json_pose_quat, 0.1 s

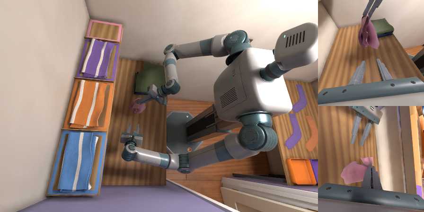R 552 -29 268, 69 15 -71, 72 -27 64, 3. L 577 103 158, -6 -73 -68, -100 9 0, 43. Base. Camera 584 338 1202, -16 -35 -92, -98 -1 17
{"right": {"position": [0.552, -0.029, 0.268], "rotation": [0.172, 0.718, 0.581, 0.342], "gripper": 0.003}, "left": {"position": [0.577, 0.103, 0.158], "rotation": [0.294, 0.620, -0.676, 0.269], "gripper": 0.043}, "base": [0.000, 0.000, 0.000]}

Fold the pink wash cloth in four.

{"right": {"gripper": 0.006}, "base": [0.000, 0.000, -0.001]}
